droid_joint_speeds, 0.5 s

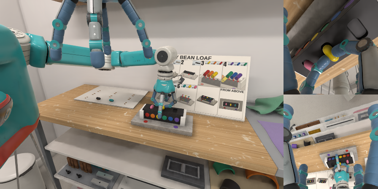R joints 108 29 -58 92 111 -106 2, 355 -3 327, 0 0 -100, 0 100 0, 126, tips 0 -73 123, 72 0 123, 0 72 123, -72 0 123. L joints 65 46 -51 77 -105 98 13, 547 275 75, 0 0 -100, 89 -45 0, 9, tips 0 11 111, 79 0 120, 0 -11 112, -79 0 120. Torso joints 456. Base. Camera 381 -248 348, 13 92 -37, 99 -14 -1

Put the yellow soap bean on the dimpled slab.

[0.00, 0.00, 0.00, 0.00, 0.00, 0.00, 0.00, 0.00, 0.000, 0.000, 0.000, 0.000, 0.000, 0.000, 0.000, 0.000, 0.000, 0.000, 0.000, 0.000, -0.01, -0.01, -0.01, 0.00, -0.01, -0.02, 0.00, 1.00, 0.000, 0.000, 0.000, 0.000, 0.000, 0.000, 0.000, 0.000, 0.000, 0.000, 0.000, 0.000, 0.000, 0.000, 0.000, 0.000]
